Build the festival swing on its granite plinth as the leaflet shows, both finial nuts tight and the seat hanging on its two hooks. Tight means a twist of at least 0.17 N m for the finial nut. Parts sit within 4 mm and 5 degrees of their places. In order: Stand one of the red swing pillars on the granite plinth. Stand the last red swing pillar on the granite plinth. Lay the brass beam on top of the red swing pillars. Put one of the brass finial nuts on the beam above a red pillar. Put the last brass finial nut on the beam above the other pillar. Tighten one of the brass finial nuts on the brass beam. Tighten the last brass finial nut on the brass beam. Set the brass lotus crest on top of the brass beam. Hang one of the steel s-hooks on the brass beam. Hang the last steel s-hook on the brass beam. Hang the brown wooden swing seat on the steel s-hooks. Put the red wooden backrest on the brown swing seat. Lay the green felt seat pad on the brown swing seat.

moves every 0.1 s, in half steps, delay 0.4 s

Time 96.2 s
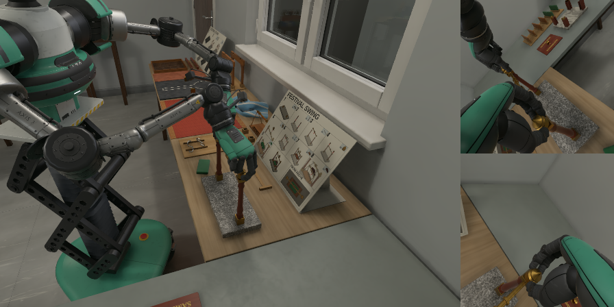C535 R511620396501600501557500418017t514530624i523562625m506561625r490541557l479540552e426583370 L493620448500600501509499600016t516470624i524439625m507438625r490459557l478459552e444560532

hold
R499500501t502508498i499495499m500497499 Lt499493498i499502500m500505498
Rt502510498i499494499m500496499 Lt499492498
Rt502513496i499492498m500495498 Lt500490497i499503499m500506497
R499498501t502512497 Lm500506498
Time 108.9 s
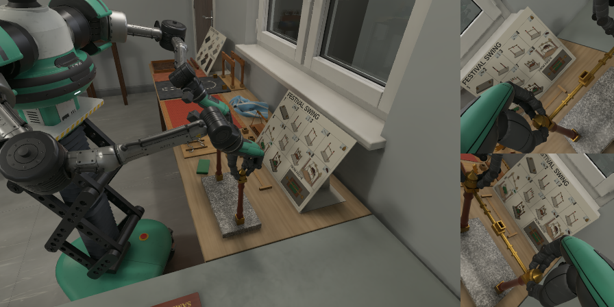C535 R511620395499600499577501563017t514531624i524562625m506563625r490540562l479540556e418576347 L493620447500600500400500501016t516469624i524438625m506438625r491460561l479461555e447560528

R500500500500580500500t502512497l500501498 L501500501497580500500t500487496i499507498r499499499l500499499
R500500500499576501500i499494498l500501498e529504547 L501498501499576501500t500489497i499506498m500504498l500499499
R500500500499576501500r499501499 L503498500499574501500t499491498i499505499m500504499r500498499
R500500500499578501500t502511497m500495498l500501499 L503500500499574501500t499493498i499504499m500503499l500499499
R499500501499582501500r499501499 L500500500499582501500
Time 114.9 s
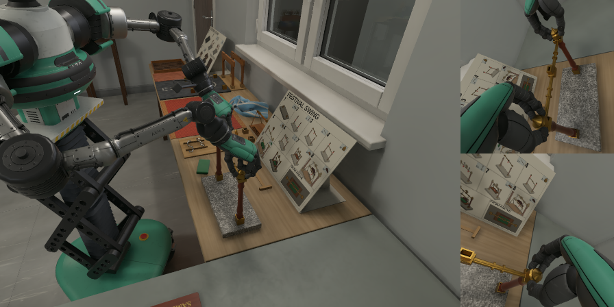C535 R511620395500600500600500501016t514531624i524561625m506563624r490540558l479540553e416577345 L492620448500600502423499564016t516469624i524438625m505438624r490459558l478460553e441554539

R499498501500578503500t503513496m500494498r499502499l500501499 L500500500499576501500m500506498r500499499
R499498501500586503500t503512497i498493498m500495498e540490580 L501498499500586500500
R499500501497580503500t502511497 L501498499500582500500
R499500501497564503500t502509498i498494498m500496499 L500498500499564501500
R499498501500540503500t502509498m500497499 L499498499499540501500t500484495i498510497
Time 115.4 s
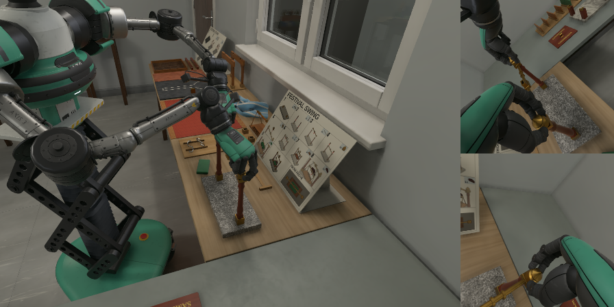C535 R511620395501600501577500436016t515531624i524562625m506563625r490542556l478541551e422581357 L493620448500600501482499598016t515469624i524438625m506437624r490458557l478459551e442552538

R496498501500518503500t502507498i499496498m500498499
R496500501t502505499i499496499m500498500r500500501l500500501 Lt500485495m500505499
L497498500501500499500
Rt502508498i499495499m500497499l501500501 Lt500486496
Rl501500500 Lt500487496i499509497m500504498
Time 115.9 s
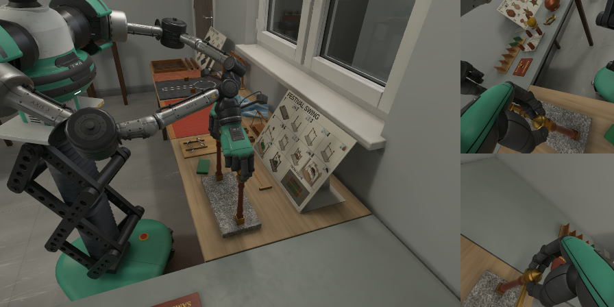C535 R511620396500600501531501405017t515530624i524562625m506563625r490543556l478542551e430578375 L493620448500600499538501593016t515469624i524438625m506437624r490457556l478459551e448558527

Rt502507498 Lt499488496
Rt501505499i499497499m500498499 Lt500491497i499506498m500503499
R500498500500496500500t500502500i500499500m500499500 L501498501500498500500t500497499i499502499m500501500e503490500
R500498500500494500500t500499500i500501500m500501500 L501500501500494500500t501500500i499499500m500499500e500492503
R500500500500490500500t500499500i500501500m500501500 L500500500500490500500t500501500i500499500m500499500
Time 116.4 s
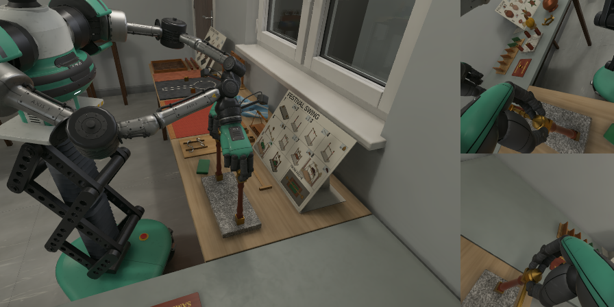C535 R511620396500600500531500405017t515530624i524562626m506563625r490543557l478542552e430578375 L493620448500600500538500593016t515469624i524438625m506437624r490457556l478459551e447558527

R500500500500484500500t500498500i500502500m500502500 L499500499500484500500t500501500i500498500m500498500
R497500500500470500500t500498500i500502500m500503500 L499500501500470500500t500502500i500498500m500497500
R497498500500454500500t500494500i500507500m500506500r500499501l500499501 L499498501501452501500t500506500i500493500m500494500r500501501l500501501
R499498499501434499500t500495500r500498503l500498504e473508432 L500498500501434501500i500493500r500503503l500501504
R499498499501420499500r500499503l500499503 L499500499500420500500i500495500m500496501r500502506l500501503
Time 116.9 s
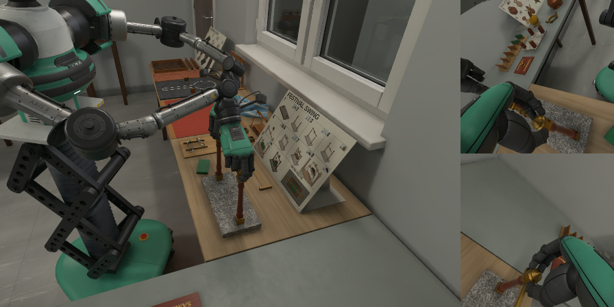C535 R511620396500600500538500408021t515528624i524564626m506565625r490543557l478542552e429578373 L493620447500600500530500595020t515471624i524436625m506436625r490457556l478459551e447557528

R497500500500420500500r500499507l501498503 L499498499499420499500i500499500l501501506e483464535
R497500500500424500500l501498503 L497498500499426499500r500500503
R500498500501426499500r500499505 L497500500500428500500r500500502l501501504e494486511
R501498499503426500500r500500502 L497500500501424501500r500500502
R500500497503424500500l500500501e478484455 L499498499500420500500r500500502
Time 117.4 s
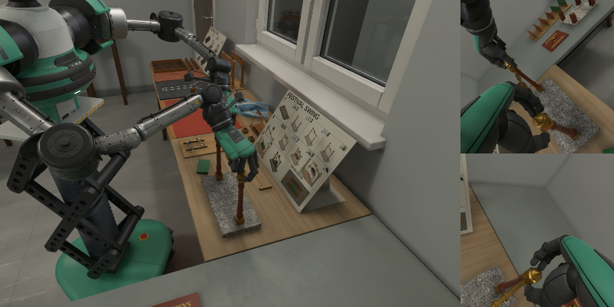C535 R510620396499600499584500446033t515523624i524571626m506571625r490541561l478540555e422580357 L493620448500600500471499596033t515477624i524429625m506429625r490460561l478460555e442551538

R500498497503418500500 L501498499499416499500r500500502
R500498497501408499500 L501500499500408500500r500500502
R503498497501404499500l501501501 L501500499501402499500
R503498497503404500500 L501500499503402500500e534518434
R503498497503406500500 L501500499503404500500
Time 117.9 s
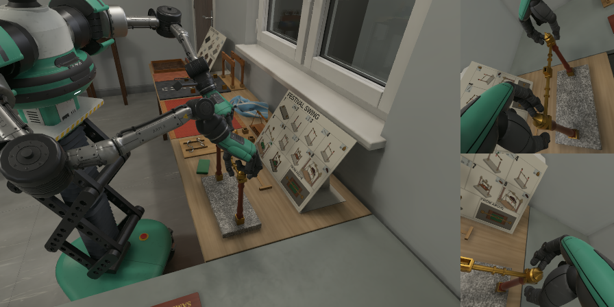C535 R510620396499600499599501514033t515523624i524571626m506571625r490540566l478538558e416577345 L493620448499600500415500553033t515477624i524429625m506429625r490460564l479461559e442551539

R503496500503408500500 L501500499503408500500
R501498501503418500500l500500501 L497502500501418501500e523520427
R501498501501436499500 L497500500501436501500
R500498500500458500500 L499500501503456500500
R499496501500480500500 L497500500503478500500
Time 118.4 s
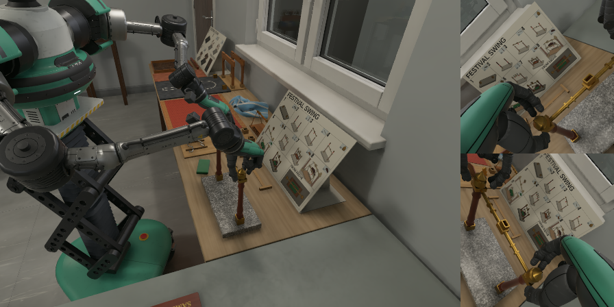C535 R510620395500600499553501585033t515523624i524571626m506571625r490540566l479539559e421573349 L493620447500600499405500469033t515477624i524429625m506429625r490460566l479461559e449557522

R499498501 L497500500501494501500
hold
hold
Rt500505500i500494500m500496500 Lt500497501i500505500m500505500
R500500500499502501500m500495500 L500500500500502500500t500496501
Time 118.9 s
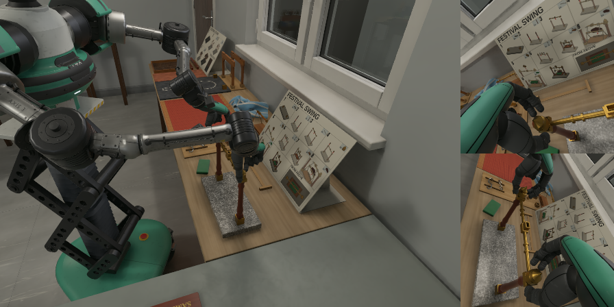C535 R511620395500600500521500598033t515523624i524571626m506571625r490540566l479539560e427570357 L493620447501600500421500439033t515477624i524429625m506429625r490460566l479461559e452560514

R500500500499504501500t500505500i500493500m500495500 L500500500500504500500t500496500i500505500m500505500
R500498500500506500500t500505500m500495500 L499500501500506500500t500494500i500505500m500505500
R500498500500510500500t501502499i499497499m500499499 L499498501500510500500t500496499i500501499m500502499
R500500500500516500500t501509497i499494498m500496498r500500498l500501498 L500498500500516500500t501490498i499504499m500504498r500500499l500500499
R500500500499532499500t502516495i498491497m500493497r500500497l501500497 L500498500500532500500t502483495i498508498m500507497r500500497l500500497
R499498499499550499500t502520494i499490497m500490497l501500497 L499498501500550500500t502480493i498511497m500510496l501500497e491482541
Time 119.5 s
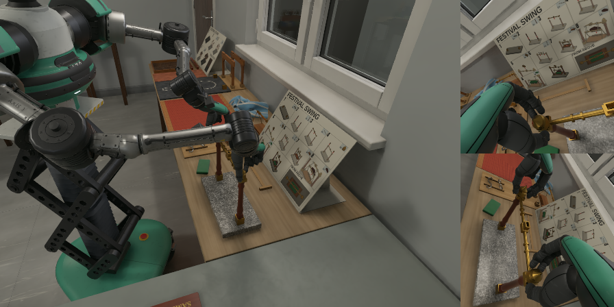C535 R511620395499600500523500597023t515527624i524565626m506566625r490540566l479539560e427570357 L493620447500600500420500440025t515474625i524434625m506434625r490460566l479461559e452560514

R499498499500572500500r500500497l501501497 L499498501500572500500r500500497
R497498500500588500500r500500497l501500497 L499498501500588500500i499512496r500500497l501499498
R499500501500596500500i498491497l500500498 L499498501500596500500t500482494l500500498e468478575
R499500501501598499500t502517494r500500497l500500498 L500498503500598500500m499508497r500500497l500500498
R499500501500598500500t502516495i498492498m499492497l500500498 L500498503499598501500i498511497r500500497l500500498
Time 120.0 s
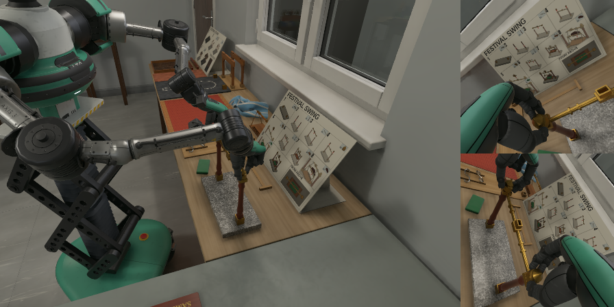C535 R511620395500600499546501589017t515531624i524561625m506564624r490540563l479539557e422573351 L493620447500600500408500461016t516468624i523436625m506438624r490460563l479461557e450558520

R500498500500596500500r500501497l500501498 L499498501499596501500e477474540
R501498501500588500500t502515495i499493498l500501498 L499498501497588500500t501484495i498509497m500507498r499499498l500499498e489468521
R501500501500580500500m500493497r500501498 L501498501497578500500t501485495m500506498
R499500501499574501500t502513497i499494498m500494498r500501499l500501499 L503498500497572500500t500486496m500505498
R499498501499572501500l500501499e530500551 L503498500499570501500t500487496i499508498r500499499l500499499
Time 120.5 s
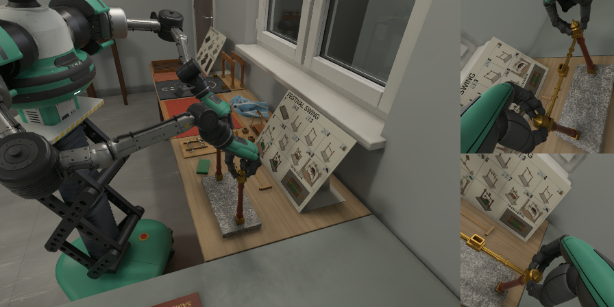C535 R510620395499600500599501515016t515531624i524561625m506564625r490540559l479540553e416577345 L492620448499600501415499553016t515468624i524437625m506439624r491460559l479461553e442551538

R500500500499570501500t502512497r499501499 L501498501499570501500
R500500500500576503500i499495498r499501499 L500498500499574501500r500499499l500499499
R499500501500584503500t502510497m500495498 L500500500500584500500r500499499
R499500501499580501500t501508498i499496499m500496499 L500498500500580500500t500488496r500498499
R499498501499564501500r500501500 L500498500500564500500
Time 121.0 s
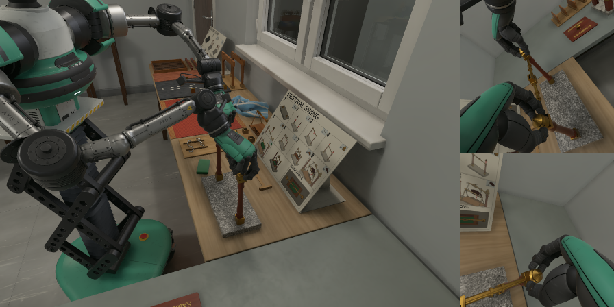C535 R511620395501600501585500447017t515531624i524561625m506564625r490542557l478541551e422579357 L493620448500600501470499595016t515469624i524437625m506439624r490459557l478459552e443550538

R499498501500540503500t501509497m500496498 L500498500500540500500
R499500501500516503500 L499498499500518500500i499507498
R497498500499504501500 Lt500486496i499508498
R497498500t502511497i499495498m500495498
Rt502515496i499493498m500493498 Lt501485496
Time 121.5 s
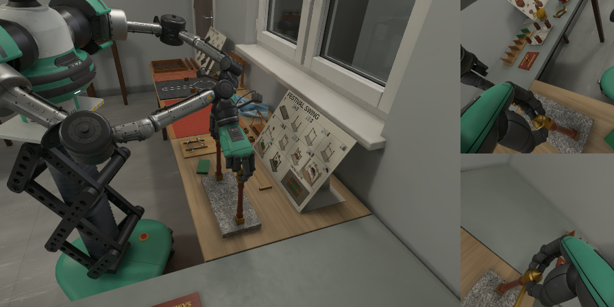C535 R511620395501600501538500407017t515530624i524561625m506564625r490543556l478542551e429578372 L493620448500600500530500595016t515469624i524437625m506438624r490457556l478458551e447556529

Rt502516495m500492497 Lt501486496
Rt502517495i498492498m499491497
R499496501 Lt500489497i499507498m500504499
Rt502515495 Lt500490497i499506498
Rt502514496i499493498m500493497 Lm500503499
Rt502512497i499494498m500493498 Lt500491498
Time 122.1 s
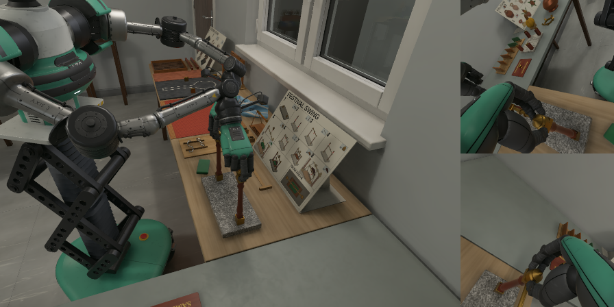C535 R511620396500600500531500405016t515531624i524561625m507564625r490543556l478542551e430577375 L493620448500600500538500593016t515469624i524437625m506438624r490457556l478458551e448557527

Rt501511497m500494498 Lt500492498
Rt501508498i500496499m500496499 Lt500494498i499504499m500502499
R499498501500498500500t500503499i500499499m500499499 L500498500500496500500t500497500i500501500m500501500
R499498501500494500500t500500499i500501500m500501500 L500498500500494500500t500500499i500499500m500499500
R499498499500490500500t500499500i499501500m500501500e498498483 L499498501500490500500t500501500i500499500m500498500
R499498499500484500500t500499500i500502500m500502500 L499500501500484500500t500501500i500498500m500498500
R499498501500470500500t500498500i500502500m500503500 L499500501500470500500t500502500i500497500m500498500
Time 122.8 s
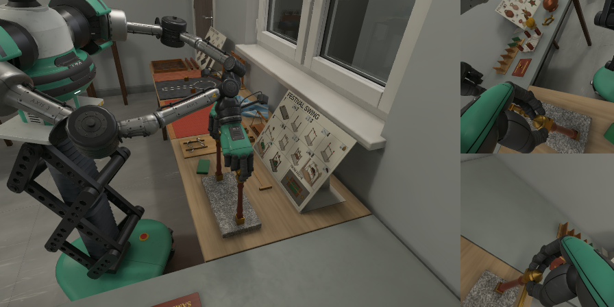C535 R511620396500600500531500405017t515530624i524561626m506564625r490543556l478542551e430577375 L493620447500600500537500593017t514470624i524437625m506438625r490457556l478458551e448557527

R497498500500452500500t500495500i500507500m500506500r500499501l500499501 L500498500500452500500t500505500i500494500m500494500r500501501l500501501
R499500499503434500500i500507500r500500503 L499498501501434499500t501505500m500494500r500501502e481476542
R499500499503420500500m500502500r500499504l501498505 L497500500501422499500r500502506l501502505
R499500499500420500500r500499503l501499504e466496428 L499498499500420500500r500501504l501501504
R499498499500424500500r500497504 L499498499499424501500r500501507l501502504
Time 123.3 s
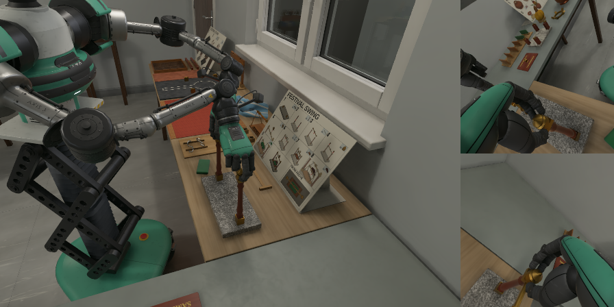C535 R511620396500600500544500410022t515528624i524564625m506567625r490543556l478542551e429578370 L493620448500600500523500597022t514472624i524434626m506436625r490457556l478458551e446556530

R500498500501428499500r500498504l500500502 L497500500499428501500l500500504
R500500500503426500500 L497500500500426500500r500501504e495500507
R499498499503424500500r500500502l500500502 L499498499500424500500l500500502
R500498497501420499500r500500502 L500498497499418499500
R500500497501412499500r500500502l501500502 L500500497501410499500
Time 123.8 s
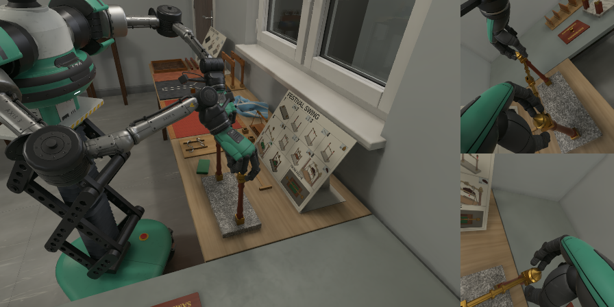C535 R510620396499600499593500464032t515523624i524571626m506570625r490540562l478540555e419578350 L493620448499600501452499588032t515477624i524429626m506430625r490459563l479461556e442548539

R502498496501406501500 L501500499501404499500l500500501
R503498497503404500500 L501500499501402499500e534516436
R503498500503404500500l500500501 L501500499503404500500
R503498500503408500500 L501500499501406501500
R503496500503416500500 L500500500501414501500e523520427
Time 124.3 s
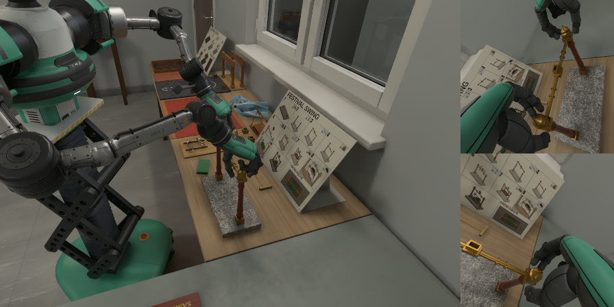C535 R510620396499600499595501530032t515523624i524571626m506570625r490540565l478539558e415575343 L492620448499600500408499539032t515477624i524429626m506430625r490460566l479461559e443552537

R501498501501434499500 L499500501503434500500
R500498503500456500500 L499498501504456502500
R499500501500478500500 L497500500503476503500
hold
L497500500500500500500
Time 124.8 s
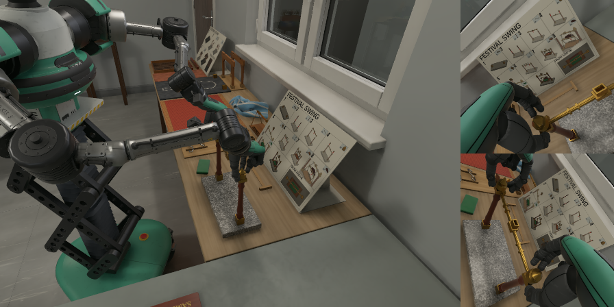C535 R511620395500600500535500594032t515523624i524571626m506570625r490540566l478539559e425571354 L493620447500600499413500451032t515477624i524429626m506430625r490460566l478461560e451558516

hold
hold
hold
hold
R500500497
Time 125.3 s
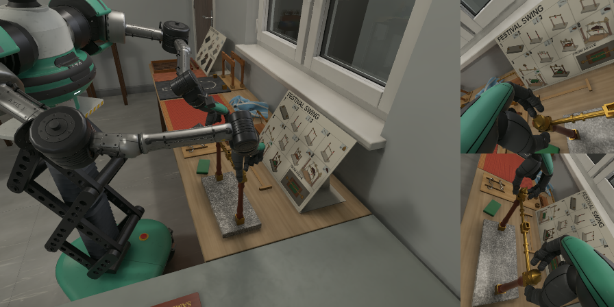C535 R511620395500600500521500598032t515523624i524571626m506570625r490540566l478539559e427570357 L493620447500600500421500438032t515477624i524429626m506430625r490460566l478461560e452559514

hold
R500500500
hold
hold
Ri500498500m500499500 Lt500499500i500502500m501501500
R500500500499502501500t500504500i500495500m500495500 L500500500500502500500t500495500i500506500m501504500
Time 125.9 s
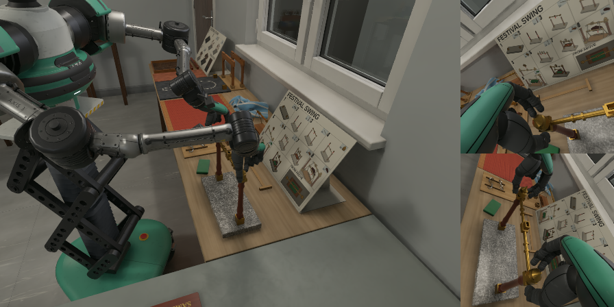C535 R511620395500600500521500598032t515523624i524571626m506570625r490540566l478539559e427570357 L493620447500600500421500439032t515477624i524429626m506430625r490460566l478461560e452559514

R500500500500506500500i500495500 L500500500500504500500
R500500500500508500500t500504500i500494500m501495500 L500500500500506500500t500496500i500506500m500505500
R499500499500508500500t500504500i500495500m501496500 L500498500500510500500t500496500m500505500
R500498500500514500500i500497500m500497500 L500498500500514500500t500499500m500501500
R499498501500530500500t501500500m500499500 L501498501500530500500t501491497i499505498m499503498r500499499l501500498
R497498500500548500500t501507498i499496498m499496498r500500499l501500499 L499500501500548500500t501483495i498509497m499506497r500500497e491482541
R497500500500568500500t502515495i499492497m500493496r500500497l501500497 L499498501500568500500t501480493i498510496m499508496l501499497
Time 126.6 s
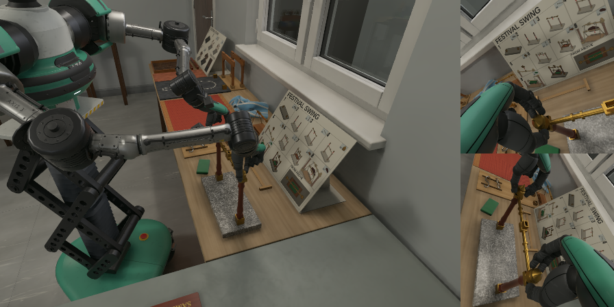C535 R511620395500600500526500597021t515528624i524564626m507564625r490540566l478539559e427570356 L493620447500600500418500443021t515472624i524436626m507436625r490460566l478461560e452558515

R497500500500582500500t502520494i499490497m499490496 L499498501500582500500m500507498r500500497
R499498501500588500500r500500497l501500497e468500459 L500498503499588499500t501481494i498511497m500508498r500500497l501500497e470480571
R498496504500590500500m499490496r500500497l500500498 L500496503497590500500r500500497l500500498
R500498503500592500500i498491497l500500498 L499498501499592501500m500508497r500500497l500500498
R500498500501592499500t502517494i498492497m500490496r500500497l500500498 L499498501500592500500t501482494m500507497r500500497l500500498e476480541
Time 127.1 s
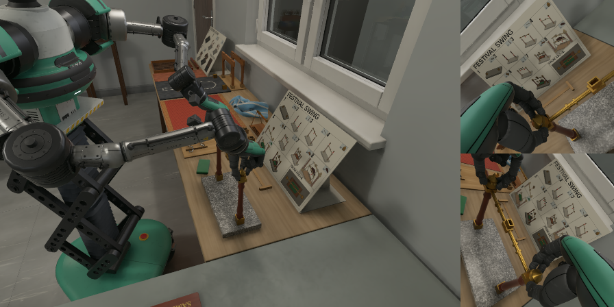C535 R511620395499600499563501578017t515530623i524561625m506563625r490540564l479539557e420573348 L493620447499600501402499481017t516469624i524437625m506437624r490460563l479461557e450556522

R500498500500586500500t502516495i498493498m500491497l500501498 L499498501499586501500t500484495i499510497m500506497l500499498
R500498500499580501500t502515495m500492497r500501497l500501498 L500498500499580501500t500485496i499509497m500505498r499499498l500499498e494476511
R499498501499576501500l500501498 L501498501497574500500t500486496l500499498
R499498501499574501500t501514496i499493498r500501498l500501498 L501498501497570500500i499508497r500499499
R499498501499574501500t501512496i499494498m500493497r500501499 L501498501499572501500t500487496m500504498r500499499l500499499
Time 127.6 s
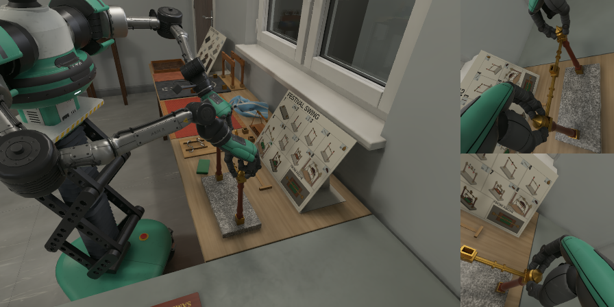C535 R510620395500600501600500499016t515531624i524561625m506563625r490540560l479540554e417575345 L492620447499600501425499566017t516469624i523437626m506438624r491460558l479460553e442549539

R499498501499580501500t501512497r500501499l500501499 L503498500500580500500t500488496i499507498
R499498501499586501500m500493498r500501499 L501498499499586501500t500487496r500499499
R500498503500590503500t501512497r500501499e540490585 L499498499499590501500t500486496i499508498r500499499
R499498501500586503500r499502499 L500498500499586501500t500484495i498510497m500506498r500498499
R497498503500570503500 L500498500499568501500
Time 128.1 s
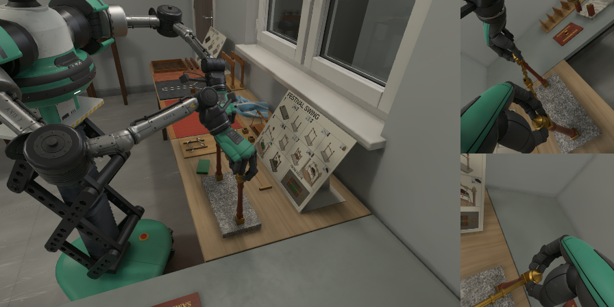C535 R511620395501600501575500434017t515530624i523561625m506563625r490541557l478541551e424578358 L493620448500600501484499599017t515470624i524438625m506437624r490459557l478459551e443551537

R497498503500550503500t502511497i500496499m500494498 L499498499500548500500t501483495m499508498
R496498501499526501500t502510497m500495498 L497498500500526500500t501486496i499509497m499506498
R496498501499508501500 L497498500500510500500t500489497i499507498m500504498
Rt501509498i499496499 Lt500490497m500504498
Rt501508498 Lt500491498m500503499
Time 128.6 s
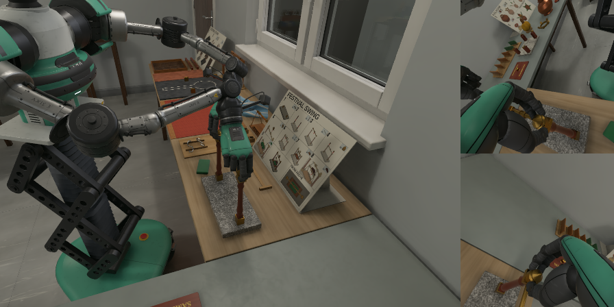C535 R511620395501600501517501402017t514530624i523561625m506563625r490543556l478542551e432575377 L493620448500600500549500587017t515469624i524437625m506437625r490457556l478458551e449557524

hold
Ri499497499
R499498501
Li499506499
Lt500491498
Lt500492498
Lt500493498i500505498m500502499
Lt500494498i500504498r500500501
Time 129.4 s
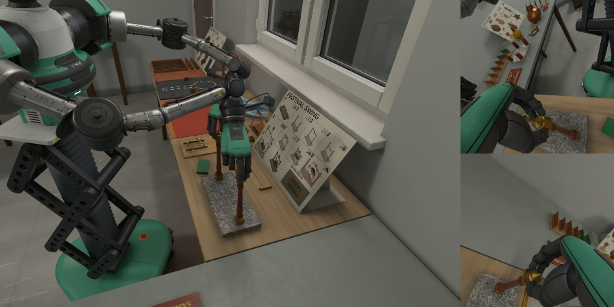C535 R511620396500600500514500401017t515530624i524561625m507563625r490543556l478542551e432574379 L493620448500600500553500585018t515470624i524438626m506437625r490457556l478458551e449557522

Rt500504499i500498499m500498499 L500500500500498500500t500497499i500502499m500501499
R499498501500496500500t500501500i500501500m500499500 L500498500500496500500t500499500i499500500m500501500r500500499
R499498501500492500500t500499500m500501500 L499498501500492500500t500501500i499499500m500499500r500500499
R499498499500488500500t500498500i500502500m500502500 L500498500500488500500t500501500i499498500m500498500e498492510
R499498499500478500500t500498500i500502500m500502500 L500500500500478500500t500502500i500498500m500497500
R499498499500460500500t500497500i500503500m500503500 L499498501500460500500t500503500i500497500m500497500
R499498499500436500500t500495500i500507500m500506500r500498504l500499503e477510431 L499500501500436500500t500505500i500493500m500495500r500502504l500501503
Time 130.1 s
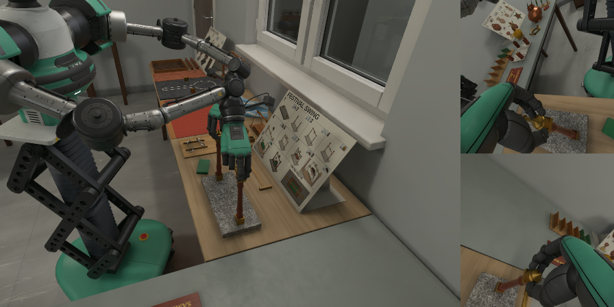C535 R510620396500600500516500401019t515529624i524562625m507564626r490543556l478542551e432575378 L493620448500600500551500586020t514471624i524437626m506436625r490457556l478458551e449557523

R497498500500416500500t500496500r500499504 L499498501501416499500i500494500
R496500498500410500500r500498507l501498506 L497498500500408500500t501503500r500502507l501502506e475466550
R497500497501416499500l501499503 L497498497500416500500i500499500
R500498497503424500500r500500503l500500503 L497498497499426499500l500500503
R501502499501428501500r500500502l500500502 L497500497499430499500r500500502l500500502
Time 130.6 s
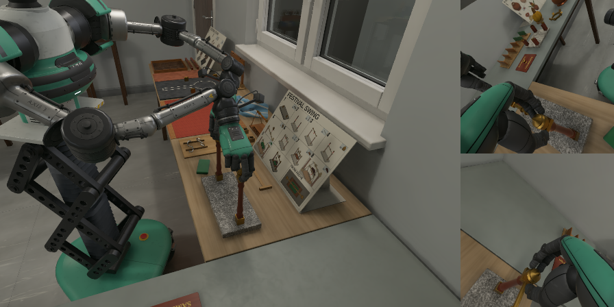C535 R511620396500600500545500411027t515525624i524566625m507568626r490542557l478542551e429577369 L493620448500600500522500597027t514475624i523433626m506432625r490457557l478459552e446555530

R503500500501430499500r500500502 L499498499500430500500r500500502l500500502
R500498500501430499500e476486457 L500498500500428500500i500501500
R500498497501424499500r500500502l501500501 L501500499500422500500r500500502
R501498499503410500500 L500500497500410500500
R503498497501404501500e499476482 L501498499501402499500
